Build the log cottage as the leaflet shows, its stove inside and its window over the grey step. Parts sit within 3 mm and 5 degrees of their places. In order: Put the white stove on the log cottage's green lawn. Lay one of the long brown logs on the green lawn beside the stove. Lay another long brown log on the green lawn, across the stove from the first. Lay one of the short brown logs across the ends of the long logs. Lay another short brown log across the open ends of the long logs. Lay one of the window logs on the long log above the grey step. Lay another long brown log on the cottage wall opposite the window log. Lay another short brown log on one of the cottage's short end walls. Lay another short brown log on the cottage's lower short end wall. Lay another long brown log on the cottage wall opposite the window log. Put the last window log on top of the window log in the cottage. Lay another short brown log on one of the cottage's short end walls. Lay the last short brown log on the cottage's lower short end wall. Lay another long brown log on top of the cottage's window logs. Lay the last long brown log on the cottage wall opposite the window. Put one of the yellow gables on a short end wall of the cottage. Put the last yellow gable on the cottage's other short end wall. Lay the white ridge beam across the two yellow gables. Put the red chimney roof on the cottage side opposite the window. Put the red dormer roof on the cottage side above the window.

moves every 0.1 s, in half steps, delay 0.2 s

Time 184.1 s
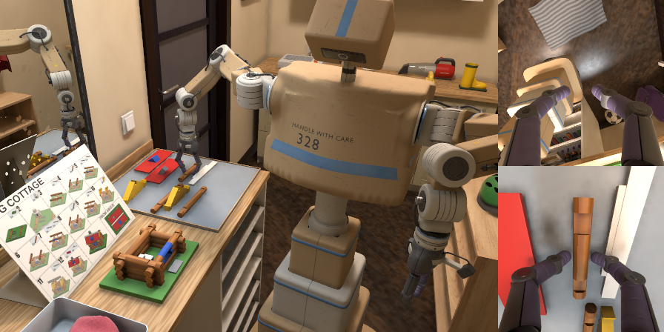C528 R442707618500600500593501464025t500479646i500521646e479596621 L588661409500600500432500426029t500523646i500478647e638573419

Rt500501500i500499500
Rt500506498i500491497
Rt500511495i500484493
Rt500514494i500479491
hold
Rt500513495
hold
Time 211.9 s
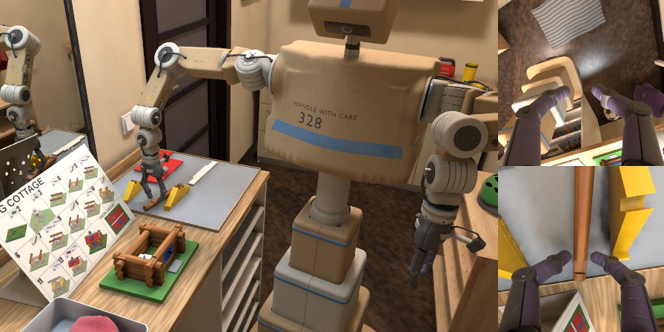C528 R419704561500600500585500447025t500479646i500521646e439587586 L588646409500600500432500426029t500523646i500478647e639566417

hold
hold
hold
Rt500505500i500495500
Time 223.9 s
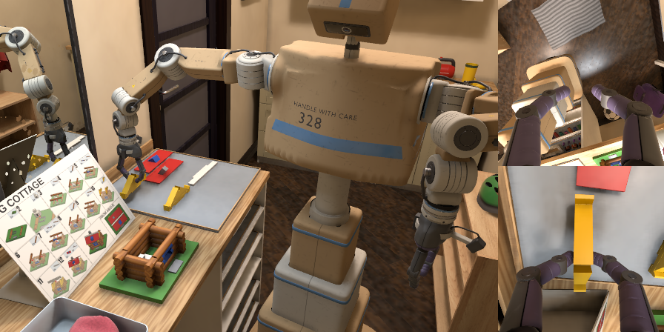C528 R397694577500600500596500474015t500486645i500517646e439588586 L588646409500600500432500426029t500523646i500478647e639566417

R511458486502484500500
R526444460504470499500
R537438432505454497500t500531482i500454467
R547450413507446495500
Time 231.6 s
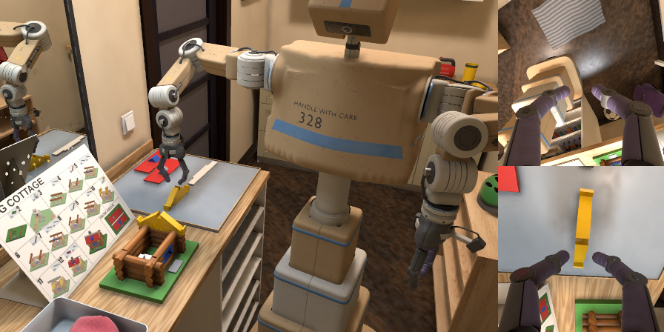C528 R437689567500600500595500468030t500476646i500523646e455587607 L589646409500600500432500426029t500523646i500478647e639567417

R504500503500500500500
hold
R502496500
R502504500
R502520498
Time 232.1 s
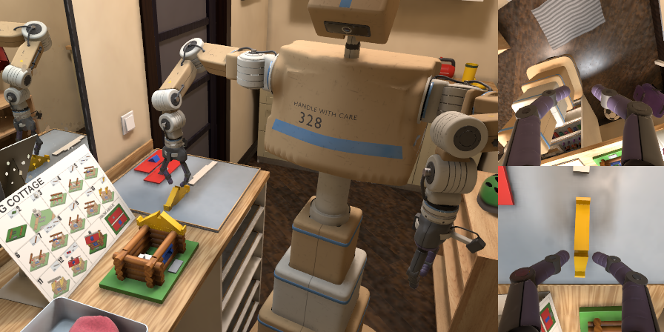C528 R438692569500600500593500464030t500476646i500523646e456588608 L588646409500600500432500426029t500523646i500478647e639567417

R502530498
R502530500
R502524500
R502514500e485500483
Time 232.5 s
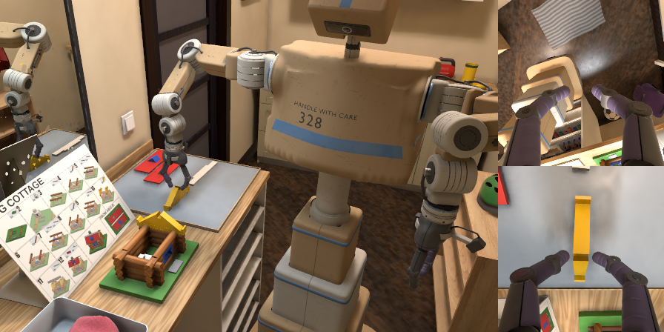C528 R438696569500600500593500464030t500476646i500523646e453589605 L588646409500600500432500426029t500523646i500478647e639567417

R502506500e486492487
Re493494495
hold
hold
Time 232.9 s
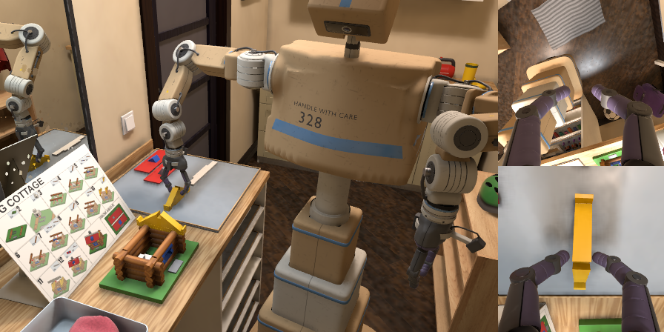C528 R438701569500600500593500464030t500476646i500523646e450588602 L588646409500600500432500426029t500523646i500478647e639566417

hold
Rt500505500i500496500
hold
Rt500505500i500496500
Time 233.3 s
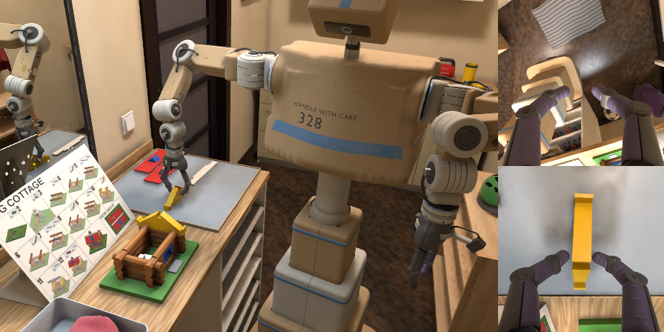C528 R438701569500600500593500464030t500476646i500523646e450588602 L588646409500600500432500426029t500523646i500478647e639567417

Rt500505500i500496500
Rt500505500i500496500
Rt500501500i500499500
Rt500513494i500482492
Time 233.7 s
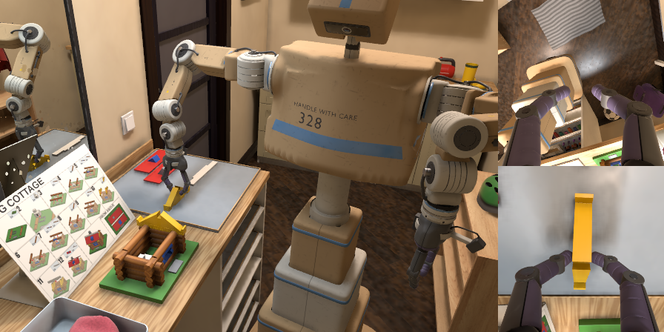C528 R438701569500600500593500464020t500482646i500519646e450588602 L588646409500600500432500426029t500523646i500478647e639567417

Rt500525486i500464480
Rt500534479i500454468
Rt500532480
Rt500531481
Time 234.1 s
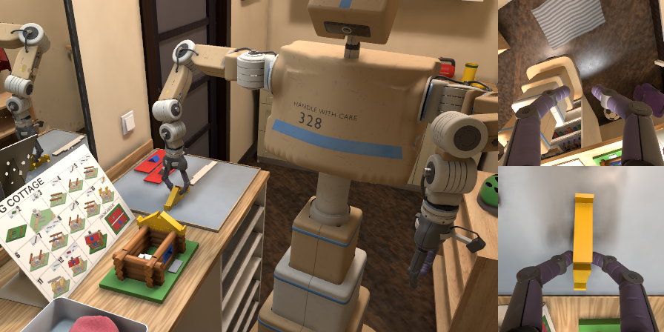C528 R438701569500600500593500464016t500485645i500517646e450588602 L588646409500600500432500426029t500523646i500478647e639567417

hold
hold
R504496501
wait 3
R502490500
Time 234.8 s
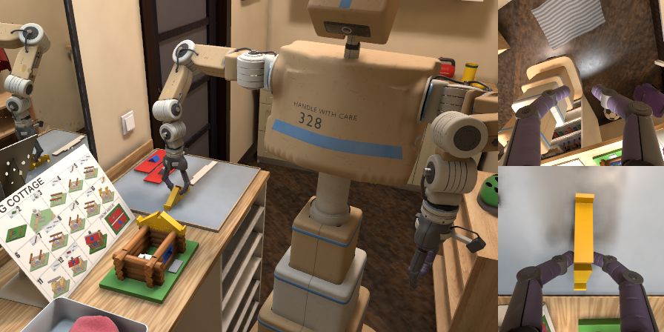C528 R438700569500600500593500464015t500486645i500517646e450588603 L588646409500600500432500426029t500523646i500478647e639567417

R502480500
R502468500
R502462500
R502474500
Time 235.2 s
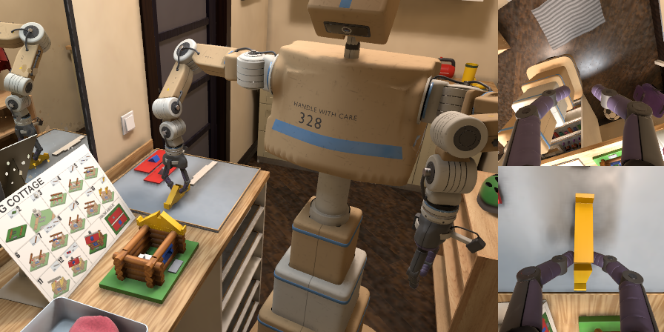C528 R438698569500600500593500464015t500486645i500517646e451588603 L588646409500600500432500426029t500523646i500478647e639567417

hold
hold
hold
R505476497500496500500
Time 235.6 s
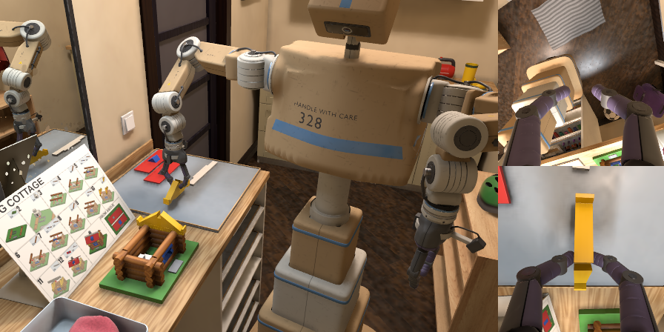C528 R438694569500600500593500464015t500486645i500517646e453586606 L588646409500600500432500426029t500523646i500478647e639567417

R506452491500488500500e512494512
R510428469498474502500t500530482i500454468e509492508
R513414441496462501500e489490494
R518424416498456502500e460484462 Le498500500
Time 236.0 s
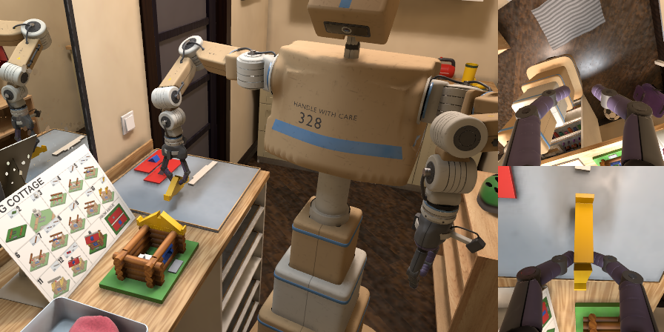C528 R438687567500600500595500470015t500486645i500517646e455586607 L588646409500600500432500426029t500523646i500478647e639567417

R522442396498452502500e437498437
R526458385498450502500
R523464380498452502500
R521468382498452502500
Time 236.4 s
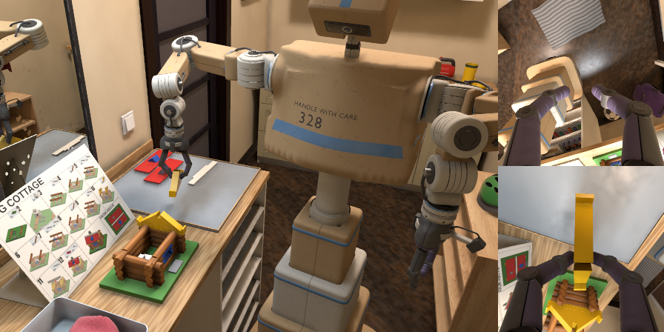C528 R442673548498600497600502503015t500486645i500517646e449584601 L588646409500600500432500426029t500523646i500478647e639566417

R515468381495452503500
R506470383495454503500
R496470383495454503500e471488387 Le498502500
R483468387497454506500e484470393
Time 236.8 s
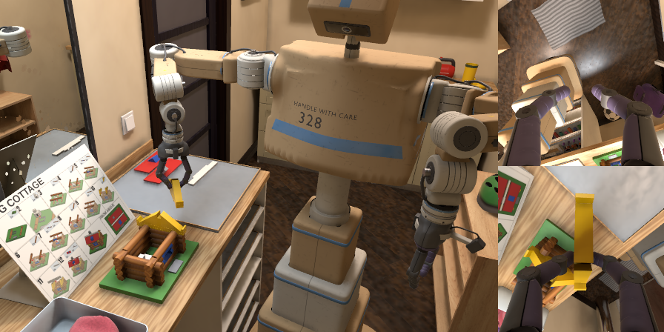C528 R445667522498600494592504538015t500486645i500517646e435585577 L588646409500600500432500426029t500523646i500478647e639566417

R473468387497452506500e494454395
R465470387497452506500e503442401
R460472391495454507500e511446409
R457488394495456507500e518470406
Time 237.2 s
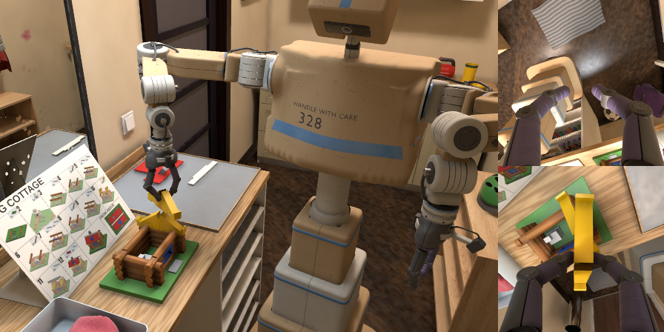C528 R441661496498600492572507569015t500486645i500517646e431579554 L588646409500600500432500426029t500523646i500478647e639567417

R459512396497454507500e520498404
R469550419496456509500e517530420
R480578447495460507500
R489576473495472505500
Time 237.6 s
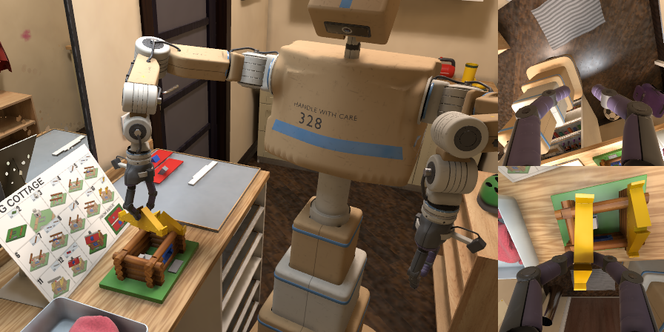C528 R431661472497599489545511589015t500486645i500517646e434572533 L589646408500600500432500426029t500523646i500478647e639567417

R497554493497486504500
R502528502
hold
hold
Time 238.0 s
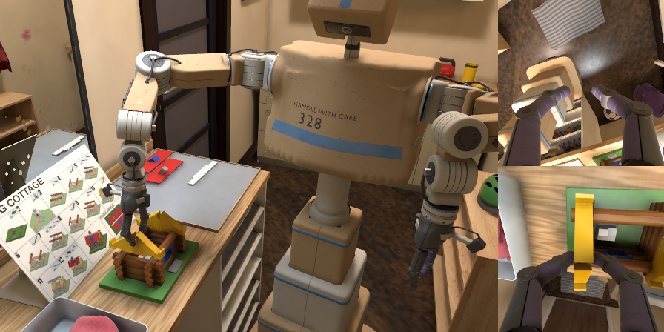C528 R429675467496599488528513595015t500486645i500517646e437580524 L589646409500600500432500426029t500523646i500478647e639566417

R501498504
hold
hold
hold
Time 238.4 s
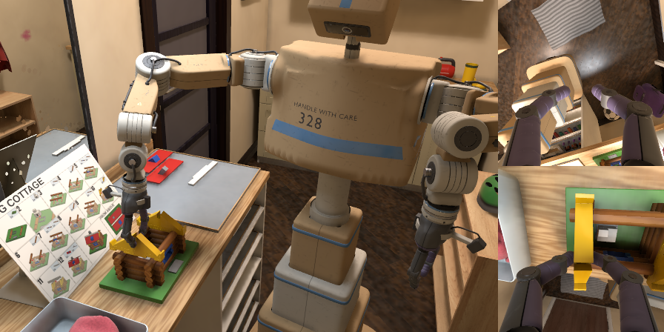C528 R429676467496599487528514595015t500486645i500517646e436581524 L589646409500600500432500426029t500523646i500478647e639566417

R501498504
Rt500530483i500453467
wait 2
R502502502
R502508502498500502500
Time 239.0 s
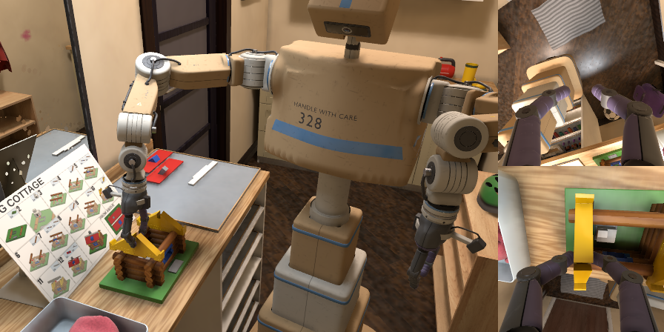C528 R429676467496599487528514595015t500486645i500517645e436581525 L589646409500600500432500426029t500523646i500478647e639566417

R502510502
R502510502
R502508500
R502504502
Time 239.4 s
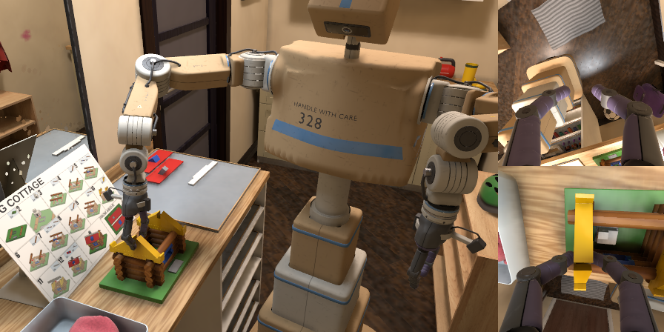C528 R429678467495599486528515595015t500486645i500517645e436582525 L589646409500600500432500426029t500523646i500478647e639566417

R503498505
R503498507502500500500
R502498502511500498500
R501498496517500495500
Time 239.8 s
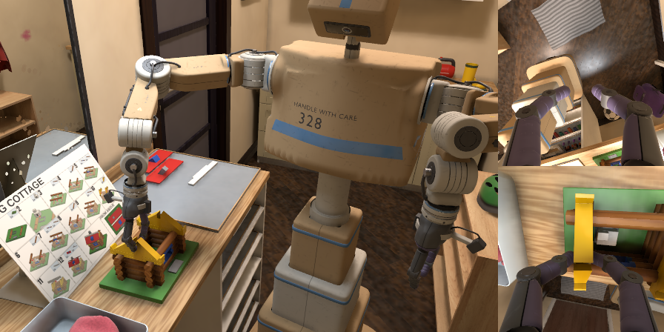C528 R429680467495599486528515595015t500486645i500517645e436583525 L589646409500600500432500426029t500523646i500478647e639566417

R500498492522500494500
R500500492522500494500
R501500494513500496500
R502500498
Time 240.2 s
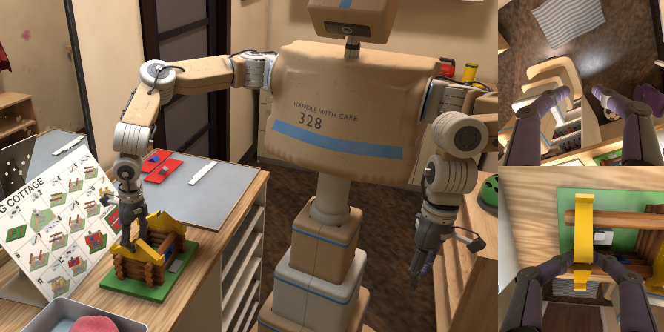C528 R428680467499600499528501596015t500486645i500517645e441584516 L589646409500600500432500426029t500523646i500478647e639566417

hold
hold
hold
hold
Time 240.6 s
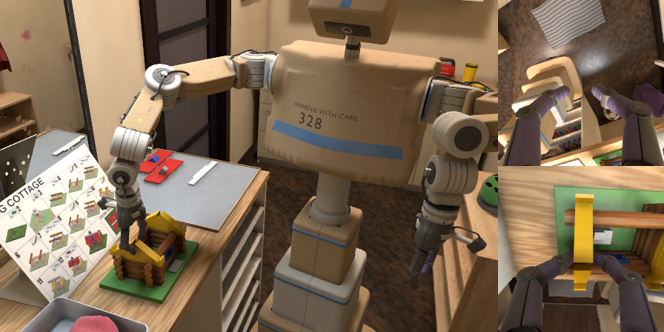C528 R428681466500600503528497596015t500486645i500517645e445585510 L589646409500600500432500426029t500523646i500478647e639566417

Rt500516493i500473487
Rt500499500i500499500
Rt500498500i500502500
Rt500496500i500504500
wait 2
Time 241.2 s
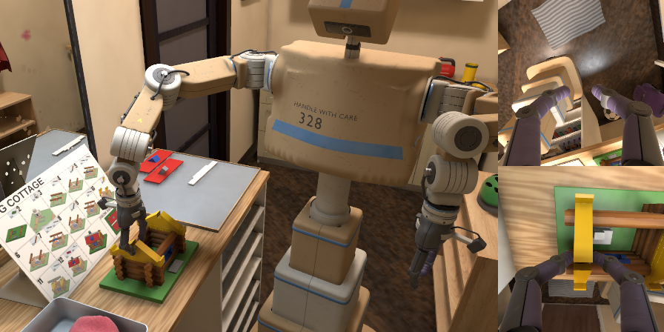C528 R428681466500600503528497596020t500483645i500520646e445585510 L589646409500600500432500426029t500523646i500478647e639566417

Rt500498500
Rt500497500
R504492503t500497501i500501501
R504484503t500497501
R502470502
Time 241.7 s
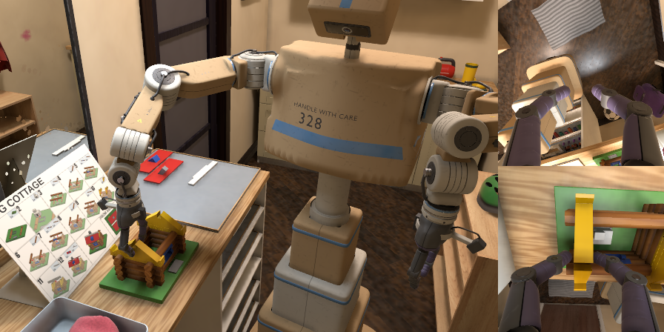C528 R428681466500600503528497596026t500479645i500522646e445585510 L589646409500600500432500426029t500523646i500478647e639566417

R501452504
R501456504
R502476502
R504492503
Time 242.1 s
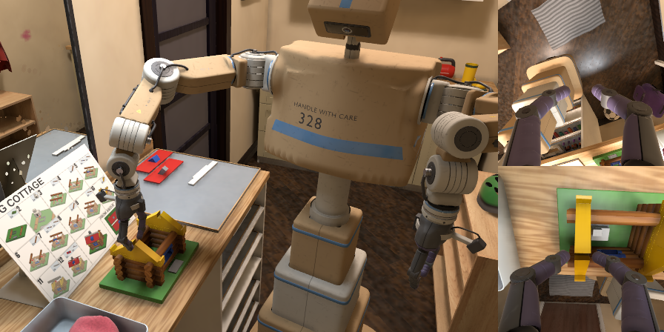C528 R428674466500600503528498596029t500477646i500523647e444581511 L589646409500600500432500426029t500523646i500478647e639566417

hold
hold
R500488520500504500500
R496480542500510500500
R492484576502520500500
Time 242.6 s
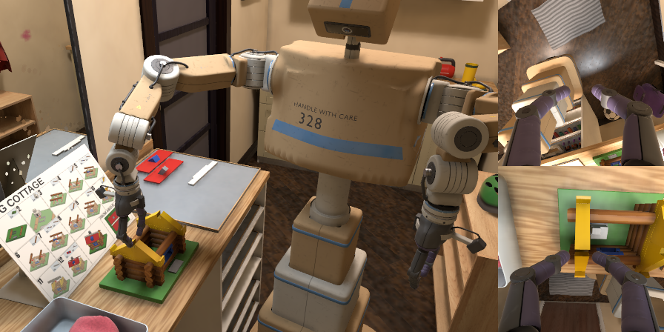C528 R429672466500600503528497596029t500477646i500523647e444579511 L589646409500600500432500426029t500523646i500478647e639566417

R488496606504528499500
R486506617502532498500
R485514623504536499500
R487518624504538501500e482508596
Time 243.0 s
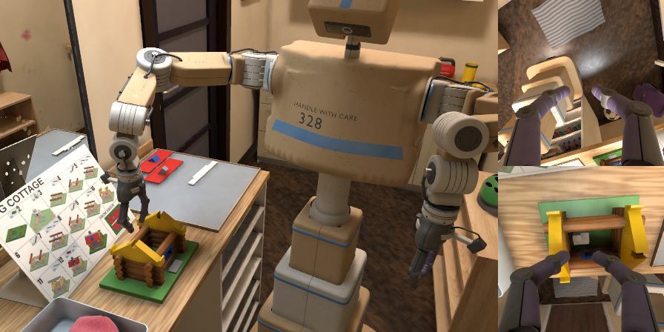C528 R427670480500600504541496591029t500477646i500523647e436577526 L589646409500600500432500426029t500523646i500478647e639566417

R490518618504536501500
R494520619504536501500
R498520620504536499500
R504520617504536501500
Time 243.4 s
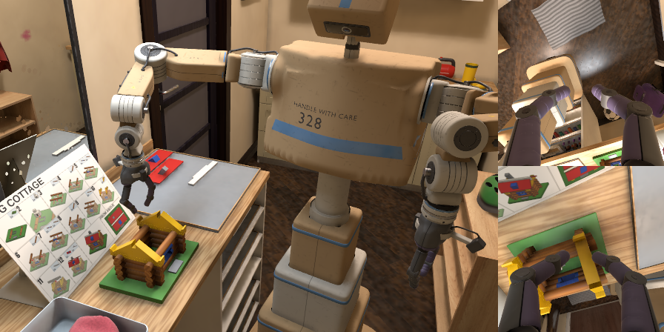C528 R423674507501600506564495576029t500477646i500523647e431580550 L588646409500600500432500426029t500523646i500478647e639567417

R512520620506536501500
R518520618506536501500
R523520616504536501500
R529518613504536501500
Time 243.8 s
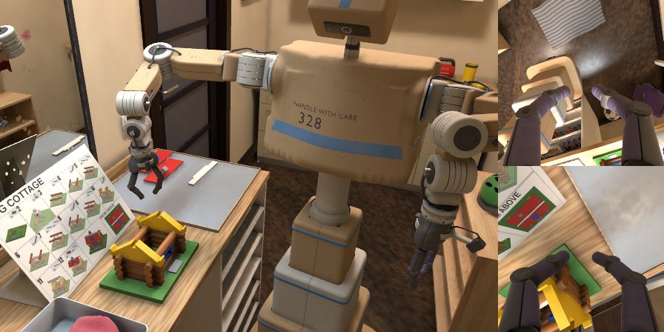C528 R423679533503600508583493556029t500477646i500523647e433584572 L588646409500600500432500426029t500523646i500478647e639567417

R535518615506536503500e545500584
R538516611506536503500e549486574
R542516612506536503500e554486569
R548518611506536503500e563496567
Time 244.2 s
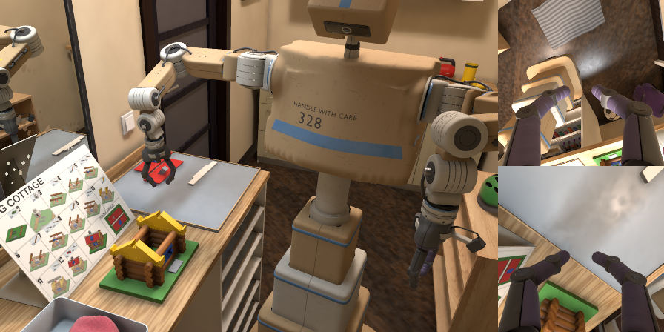C528 R429684558504599510595493531029t500477646i500523647e443587593 L588646409500600500432500426029t500523646i500478647e639567417

R552518612506536503500e567492566
R555518608506536503500e568492560
R553518606506536503500e571496552
R555520608506536503500e577498547
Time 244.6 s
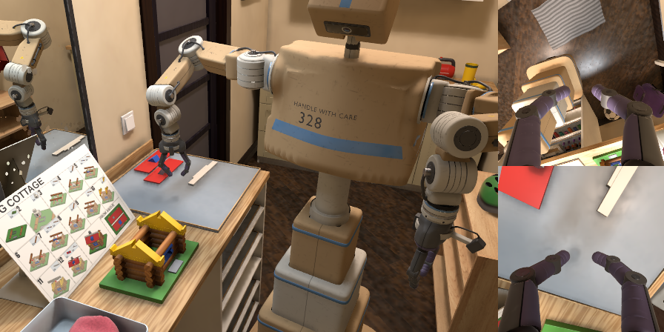C528 R438689582505599513600494504029t500477646i500523647e457585609 L588646409500600500432500426029t500523646i500478647e639567417

R553524606505536505500e572500540
R551530604505534505500e569506534
R549532595504528503500e561512524
R536530568502518502500
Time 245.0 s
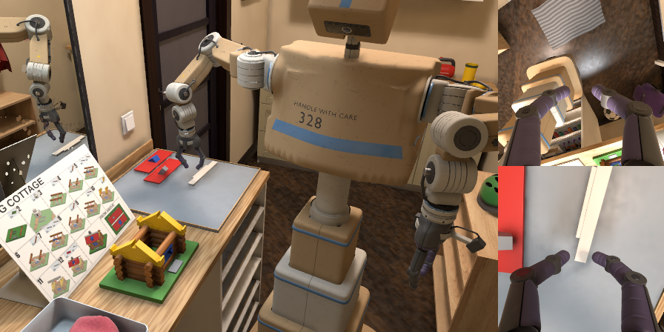C528 R449694605506599515597497477029t500477646i500523647e472584619 L588646409500600500432500426029t500523646i500478647e639567417

R521528541502510502500
R511516518502506502500
R505502505
hold
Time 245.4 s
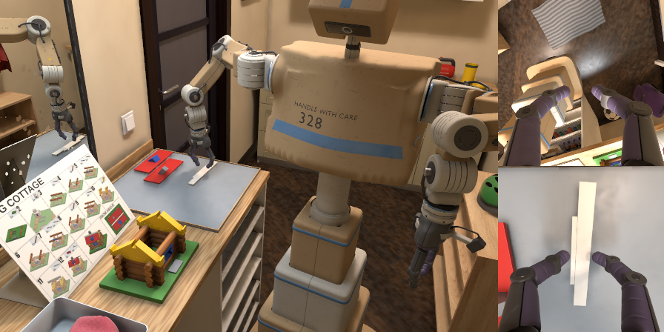C528 R456701621507599515593499462029t500477646i500523647e481588622 L589646409500600500432500426029t500523646i500478647e639567417

hold
hold
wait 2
R500498498
hold
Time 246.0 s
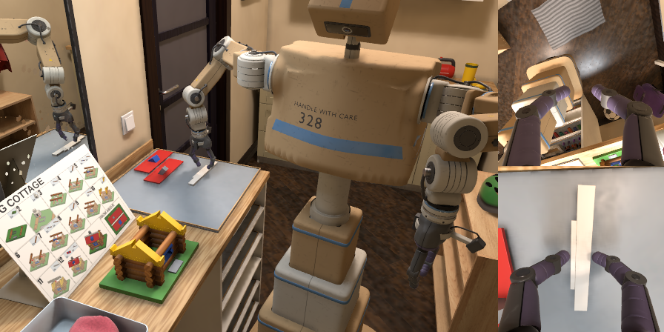C528 R457702621507599516592500461029t500477646i500523647e482588622 L588646409500600500432500426029t500523646i500478647e639567417

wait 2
Rt500497501i500503501
Rt500485504i500515503
Rt500469504i500533503
Rt500457500i500544500
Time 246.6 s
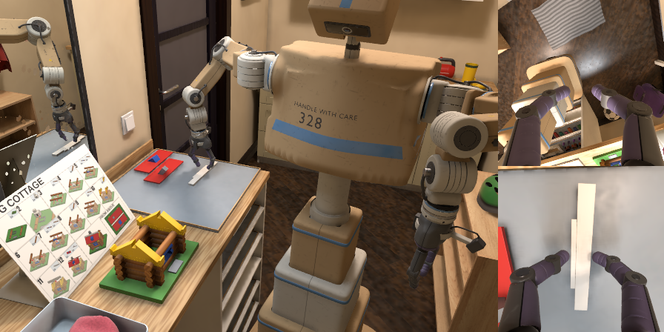C528 R457702621507599516592500461032t500475647i500524647e482588622 L588646409500600500432500426029t500523646i500478647e639567417

Rt500467497i500538497
Rt500480496
Rt500491497i500509497
hold
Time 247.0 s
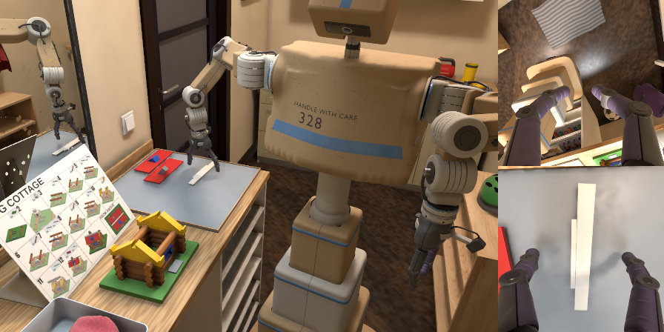C528 R457702621507599516592500461121t500432648i500569649e482588622 L588646409500600500432500426029t500523646i500478647e639567417

hold
hold
R504504501t500512500i500489500
R504512501t500513500i500488500
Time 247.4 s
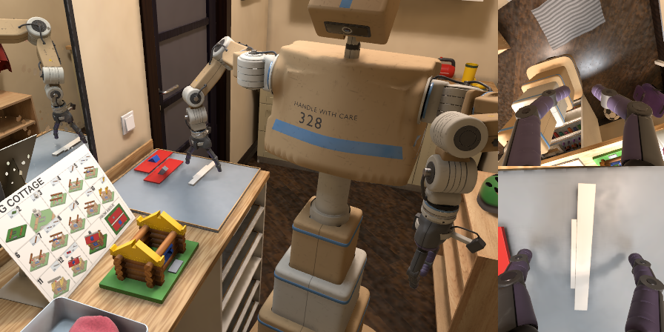C528 R457702621507599516592500461126t500425646i500574647e482588622 L588646409500600500432500426029t500523646i500478647e639567417

R504514501t500511500i500489500
R504512501t500507499i500490499
R502506500t500506500i500489500
Rt500506500i500489500
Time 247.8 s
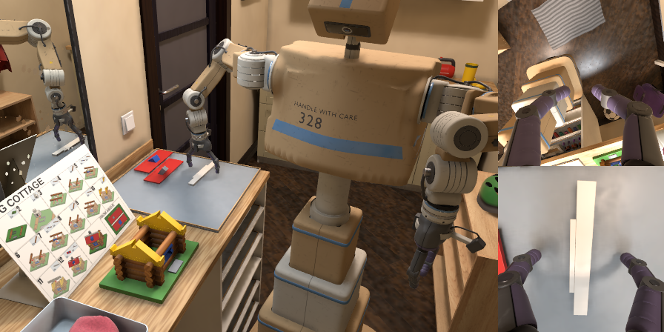C528 R457704621507599516592500461106t500439646i500561647e481590622 L588646409500600500432500426029t500523646i500478647e639567417

Rt500506500i500488500
Rt500507500i500489496
Rt500507500i500489492
Rt500508500i500487485
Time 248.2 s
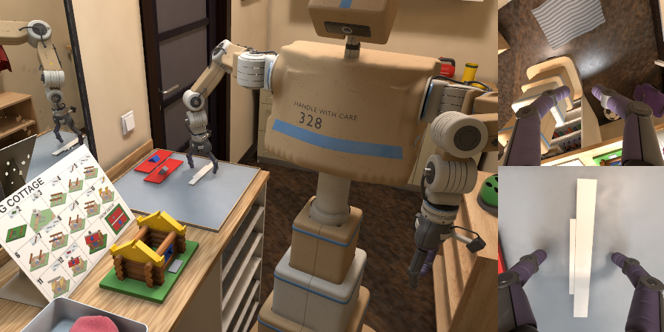C528 R457705621507599516592500461084t500446646i500547647e481591622 L588646409500600500432500426029t500523646i500478647e639567417

Rt500508497i500489487
Rt500508493i500496493
Rt500508491i500497497
Rt500512487i500497499
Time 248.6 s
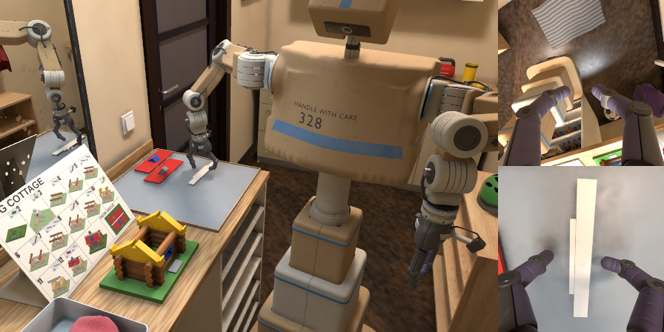C528 R457705621507599516592500461058t500457645i500531632e481591622 L588646409500600500432500426029t500523646i500478647e639567417

Rt500514495i500492497
Rt500498501i500498500
Rt500497498
Rt500498495
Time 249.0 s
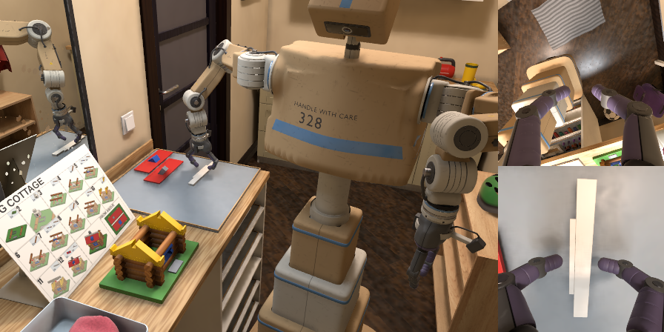C528 R457705621507599516592500461039t500471634i500527630e481591622 L588646409500600500432500426029t500523646i500478647e639567417

R502502500t500503494
R502512500t500504498i500501500
R502520502t500504500i500492497
R502522502t500499501i500501500
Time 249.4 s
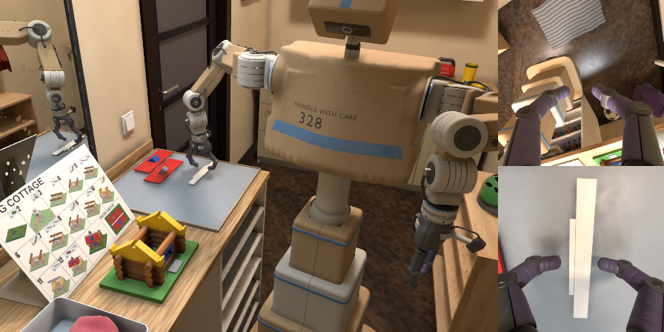C528 R457706621507598516592500461043t500468630i500528631e481591622 L588646409500600500432500426029t500523646i500478647e639567417

R502518500t500501500
R502512500i500504501
R502506500e506514499
R502502500
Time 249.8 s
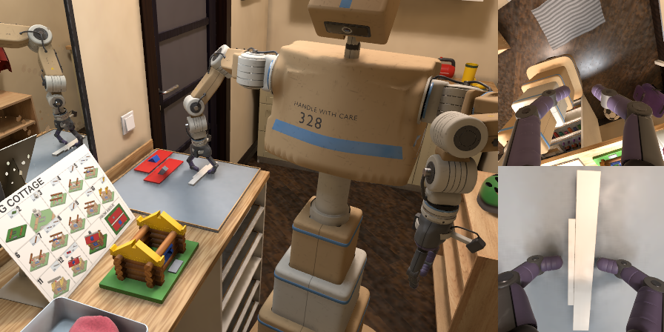C528 R457711621507599516592500461041t500470630i500527631e480595621 L588646409500600500432500426029t500523646i500478647e639567417

hold
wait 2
Rt500506500i500496501
hold
Ri500496500
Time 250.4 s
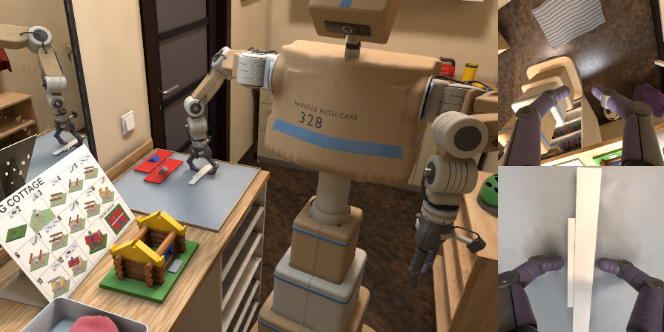C528 R457711621507599516592500461040t500471630i500528630e481597621 L589646409500600500432500426029t500523646i500478647e639567417

Rt500502500i500495500
Rt500501500
Rt500502501i500501501
Rt500500499i500496499
